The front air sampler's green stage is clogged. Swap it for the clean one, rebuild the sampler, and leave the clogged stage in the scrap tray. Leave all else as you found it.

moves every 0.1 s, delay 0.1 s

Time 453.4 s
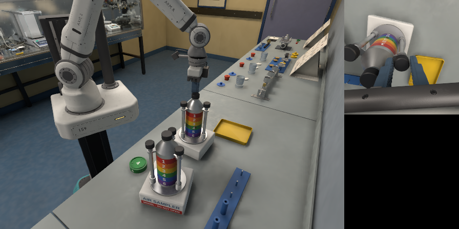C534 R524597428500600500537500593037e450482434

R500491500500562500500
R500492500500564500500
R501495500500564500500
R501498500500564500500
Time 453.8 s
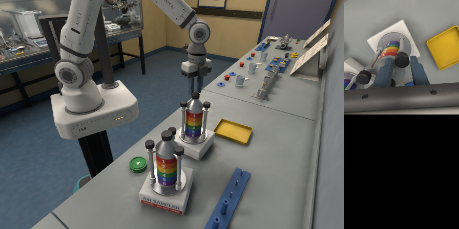C534 R524593428500600500594500533030e448481434

R500500500500564500500
R500500500500564500500
R500500500500564500500
R500500500500564500500
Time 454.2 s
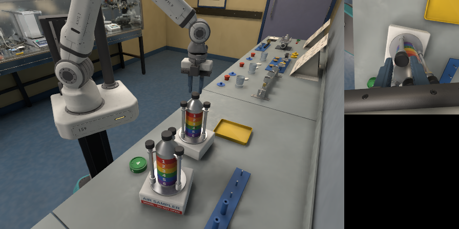C534 R524593428501600500585499447030e448481434

R500500500500564501500
R500500500500564501500
R500500500500564500500
R500500500500564500500
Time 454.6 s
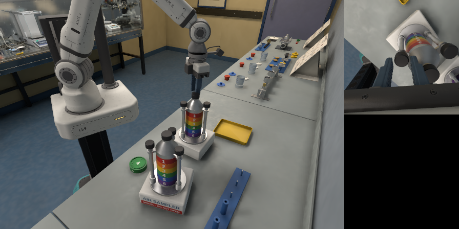C534 R525593428500600500512500401030e449482434

R500499500500564500500
R500500500500564500500
R500500500500564500500
R499500500500564500500
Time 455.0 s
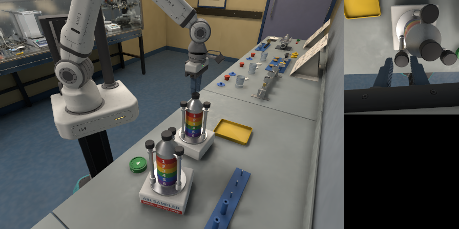C534 R525593428500600500430500428030e449482434

R500500500500564500500
R500500500500564500500
R500499500500564500500
R500500500500564500500
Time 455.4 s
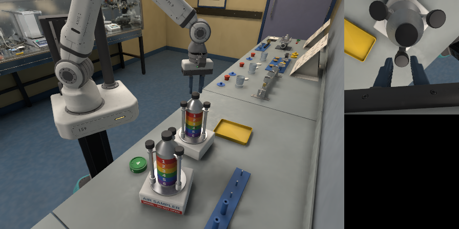C534 R525593428500600500400500510030e449482434

R500502500500564500500
R500506500500564500500
R500508500500564500500
R500509500500560500500
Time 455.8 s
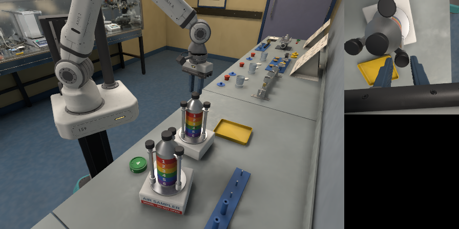C534 R525595428500600500445500584030e450482434

R500506500500539500500
R500502500500516500500
hold
hold
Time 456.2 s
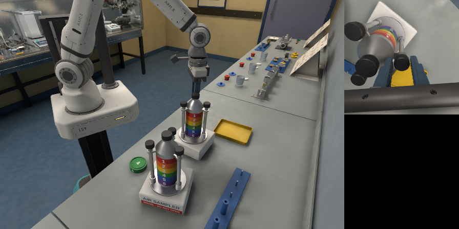C534 R525597428500600500488500599030e450482434

R500500500
R500500500500498500492
R500500500500494500500
R500500500500480500500
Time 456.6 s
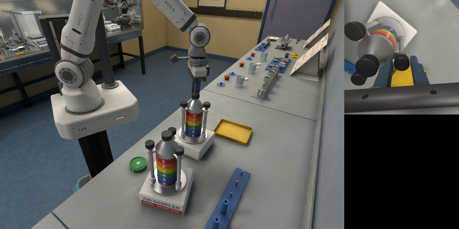C534 R525597428500600500485500599028e450482434

R500500500500459500500
R500500500500443500495
R500500500500436500500
R500500500500436500500
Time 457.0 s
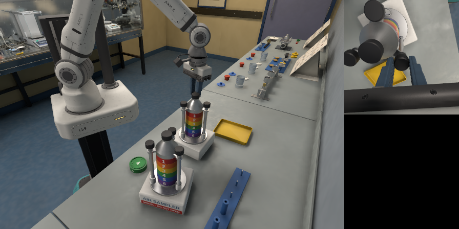C534 R525597428500600500425500566025e451483434

R500500500500436500500
R500500500500436499500
R500500500500436499500
R500500500500436500500
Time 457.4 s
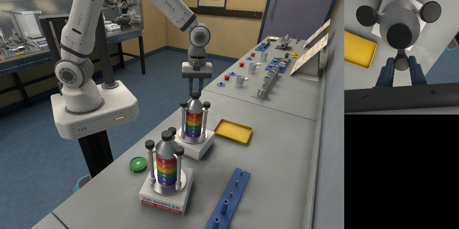C534 R524597428500600500401500483025e450482434

R500500500500436500500
R500500500500436500500
R501500500500436500500
R501500500500436500500
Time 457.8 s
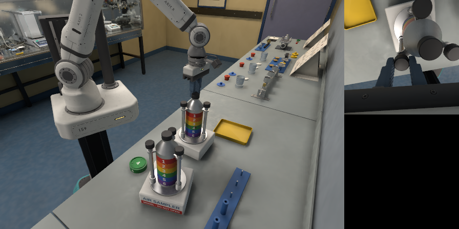C534 R524597428500600500451500413025e450482434

R501500500500436500500
R501500500501436500500
R501500500501436500500
R501500500500436500500
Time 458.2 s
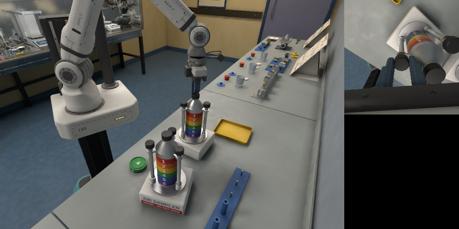C534 R524597428500600500537500407025e450482434

R501500500500436499500
R501500500500436499500
R501500501500436500500
R500500501500436500500
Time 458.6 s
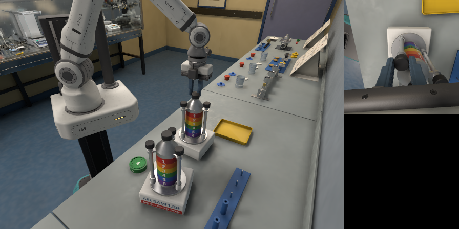C534 R524597428500600500596500471025e450482434

R500500501501436500500
R500500501501436500500
R500500501501436500500
R500500501500435499500
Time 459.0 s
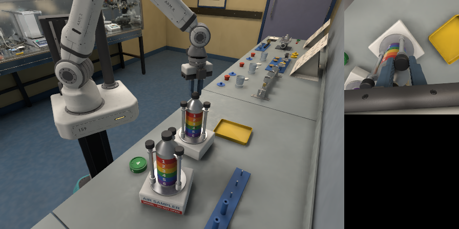C534 R525597428500600500583500556025e450482434

R500500501500435499500
R500500500501449500500
R500500500501473500500
hold
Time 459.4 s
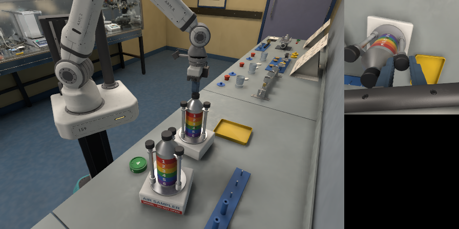C534 R525597428500600500528500596025e450482434

hold
hold
R500500500500504500514
R500499500500512500505
R500496500500531500500
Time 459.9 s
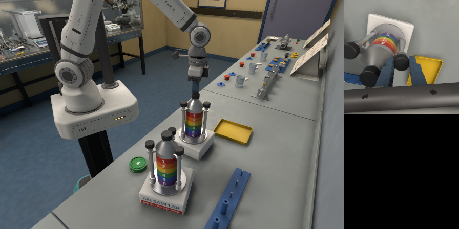C534 R525597428500600500531500595025e450482434

R500492500500550500500
R500491500500561500500
R500492500500564500500
R500496500500564500500
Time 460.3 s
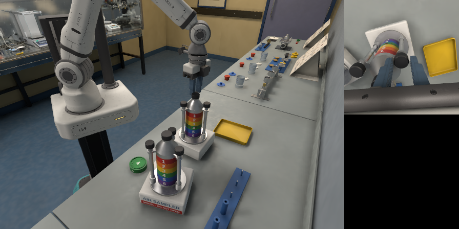C534 R525594428500600500584500554030e449482434

R500498500500564500500
R500500500500564501500
R500500500500564501500
R500500500500564501500
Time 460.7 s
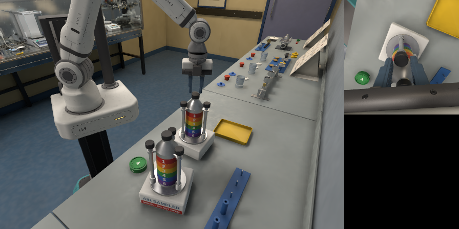C534 R525593428500600500595500468030e448482434

R499500500500564500500
R500500500500564500500
R500500500500564500500
R500500500500564501500
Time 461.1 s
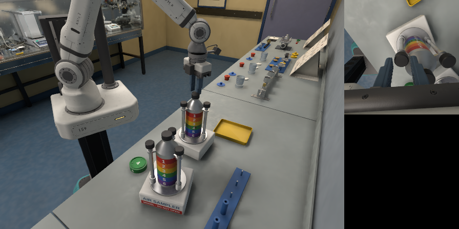C534 R525593428500600500534500406030e448481434

R500500500500564501500
R500499500500564500500
R500500500500564500500
R499500500500564500500
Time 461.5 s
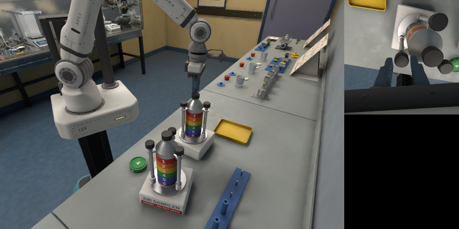C534 R525593428500600500448500415030e448481434

R500500500500564500500
R500499500500564500500
R500499501500564500500
R500500500500564501500
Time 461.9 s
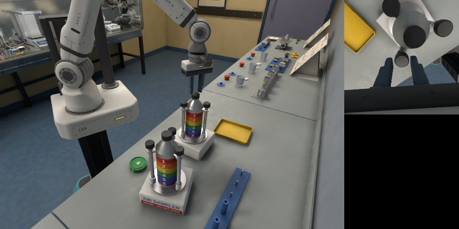C534 R525593428500600500401500487030e448481434

R500501500500564501500
R500503500500564500500
R500505500500564500500
R500508500500564500500
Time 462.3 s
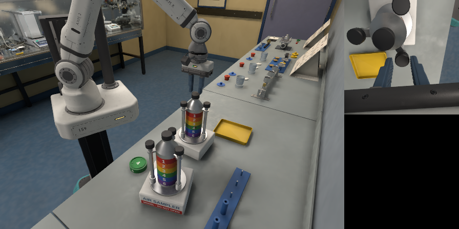C534 R525594428500600500428500569030e449482434

R500509500500560500500
R500506500500539500500
R500502500500516500500
R500500500
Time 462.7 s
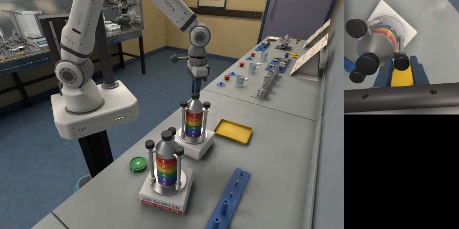C534 R525597428500600501487499599030e450482434

hold
hold
R500499500499496500492
R500499500499489500500
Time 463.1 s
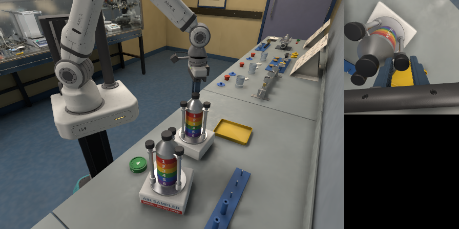C534 R525597428500600500486500599030e450482434

R500500500500469500500
R500500500501450500500
R500500500500439500500
R500500500500436500495
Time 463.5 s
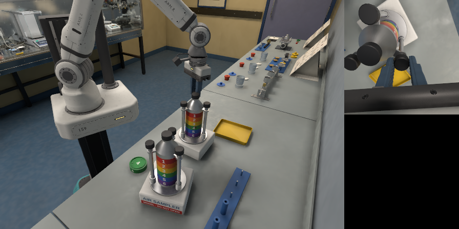C534 R525597428500600500433500574025e450482434

R500500500500436500500
R500500499501436500500
R500500499501436500500
R500500499500436500500
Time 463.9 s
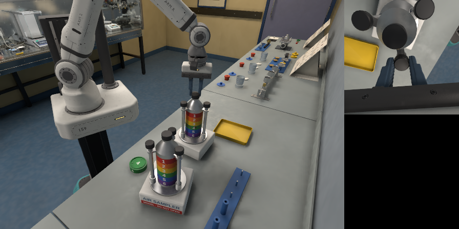C534 R524596428500600500400500494025e450482434

R500500499500436500500
R501500499500436499500
R501500499500436499500
R501500500500436499500
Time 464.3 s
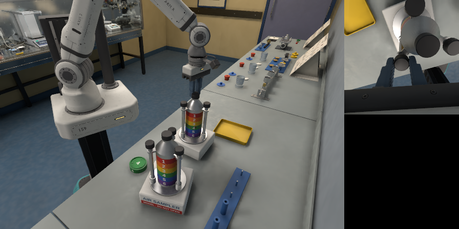C534 R524596428500600500442500419025e450482434

R501500500500436500500
R501500500500436500500
R501500500500436499500
R501500500501436499500
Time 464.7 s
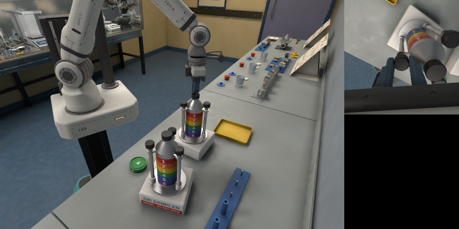C534 R524596428500600500527500404025e450482434

R501500500501436500500
R501500500500436500500
R501500500500435500500
R501500500500435500500
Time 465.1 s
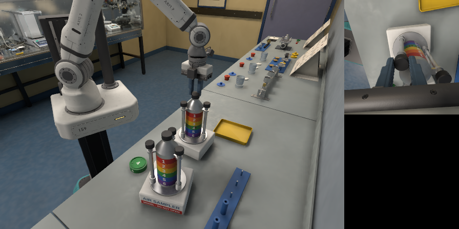C534 R524596428500600500592500461025e450482434

R501500501500436500500
R500500501500436500500
R500500501501436500500
R500500501501436500500
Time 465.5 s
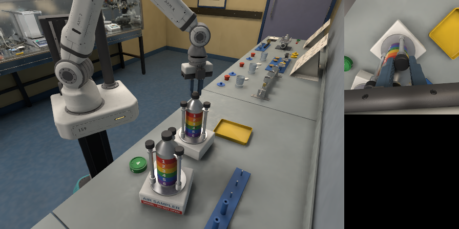C534 R525596428500600500588500548025e450482434

R500500501501436500500
R500500500500440500500
R500500500501461500500
R500500500501484500500
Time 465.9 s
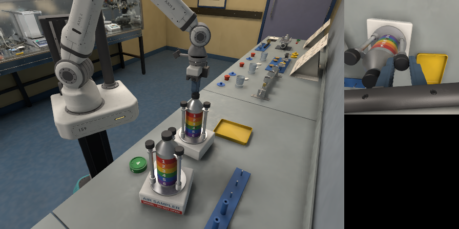C534 R525596428500600500530500595025e450482434

hold
hold
R500500500500504500515
R500499500500511500505
